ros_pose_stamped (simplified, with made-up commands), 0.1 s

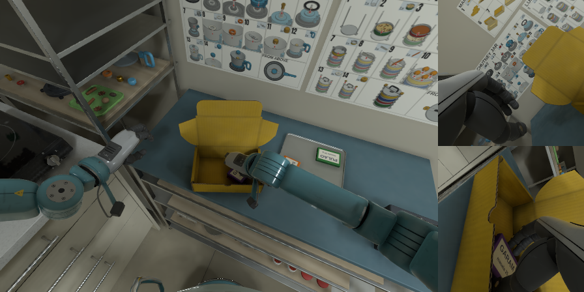R 475 -72 34, 29 -24 -93, 63 78 0, 53, tips 15 12 124, 21 82 125, 4 79 124. L 462 198 182, 64 -18 -75, -65 40 -65, 24, tips 15 -27 124, 21 -67 126, 4 -66 125. Base. Head 0 52. Camera 117 0 620, 62 0 -79, 0 -100 0
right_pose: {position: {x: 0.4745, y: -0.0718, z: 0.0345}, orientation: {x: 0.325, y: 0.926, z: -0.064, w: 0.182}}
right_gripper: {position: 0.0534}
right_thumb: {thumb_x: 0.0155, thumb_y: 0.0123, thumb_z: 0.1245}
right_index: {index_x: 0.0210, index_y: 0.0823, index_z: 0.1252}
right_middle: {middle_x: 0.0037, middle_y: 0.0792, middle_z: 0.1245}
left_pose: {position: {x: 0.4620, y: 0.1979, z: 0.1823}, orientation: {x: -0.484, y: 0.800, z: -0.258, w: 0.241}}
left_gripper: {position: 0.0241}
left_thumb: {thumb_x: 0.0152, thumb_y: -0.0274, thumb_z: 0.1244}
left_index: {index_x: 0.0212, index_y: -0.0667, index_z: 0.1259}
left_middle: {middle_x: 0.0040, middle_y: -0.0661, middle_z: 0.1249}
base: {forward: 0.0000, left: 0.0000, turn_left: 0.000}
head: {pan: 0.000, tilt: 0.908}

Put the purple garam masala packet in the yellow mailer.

right_pose: {position: {x: 0.4745, y: -0.0717, z: 0.0347}, orientation: {x: 0.325, y: 0.926, z: -0.065, w: 0.182}}
right_gripper: {position: 0.0526}
right_thumb: {thumb_x: 0.0155, thumb_y: 0.0113, thumb_z: 0.1245}
right_index: {index_x: 0.0210, index_y: 0.0833, index_z: 0.1252}
right_middle: {middle_x: 0.0037, middle_y: 0.0802, middle_z: 0.1245}
left_pose: {position: {x: 0.4620, y: 0.1979, z: 0.1822}, orientation: {x: -0.484, y: 0.800, z: -0.258, w: 0.241}}
left_gripper: {position: 0.0239}
left_thumb: {thumb_x: 0.0151, thumb_y: -0.0275, thumb_z: 0.1244}
left_index: {index_x: 0.0213, index_y: -0.0666, index_z: 0.1259}
left_middle: {middle_x: 0.0039, middle_y: -0.0668, middle_z: 0.1251}
base: {forward: -0.0001, left: 0.0001, turn_left: 0.000}
head: {pan: 0.002, tilt: 0.908}
